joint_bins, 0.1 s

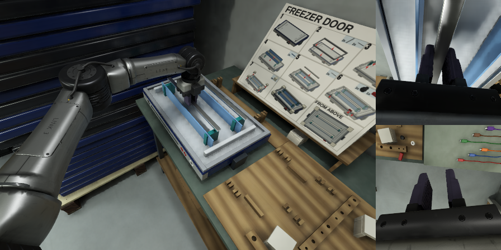R joints 122 78 -74 141 111 -104 66, 303 -321 383, 39 0 -92, -1 -100 0, 25. L joints 95 48 -102 64 -84 84 -89, 633 436 147, 0 0 -100, 97 -26 0, 17. Torso joints 304. Base. Head 44 48. Camera 217 54 623, 48 46 -74, 69 -72 0

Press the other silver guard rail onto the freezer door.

128 128 128 128 128 128 128 69 128 128 128 128 128 128 128 1 128 128 128 128 128 128
